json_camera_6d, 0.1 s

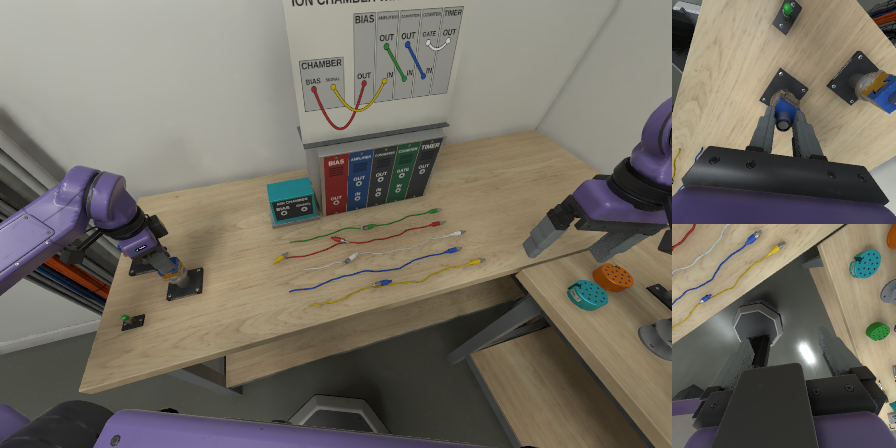R 367 40 403, 0 64 77, 100 6 -5, 94. L -387 84 569, 0 63 77, -64 -59 49, 27. Base. Camera 605, 0 -64 -77
{"right": {"position": [0.367, 0.040, 0.403], "rotation": [0.080, -0.766, 0.637, 0.997, 0.061, -0.052], "gripper": 0.094}, "left": {"position": [-0.387, 0.084, 0.569], "rotation": [-0.765, 0.499, -0.408, -0.645, -0.591, 0.485], "gripper": 0.027}, "base": [0.000, 0.000, 0.000]}

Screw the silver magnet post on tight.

{"right": {"position": [0.367, 0.040, 0.403], "rotation": [0.080, -0.766, 0.637, 0.997, 0.061, -0.052], "gripper": 0.094}, "left": {"position": [-0.387, 0.084, 0.569], "rotation": [-0.865, 0.386, -0.321, -0.502, -0.663, 0.555], "gripper": 0.000}, "base": [0.000, 0.000, 0.000]}
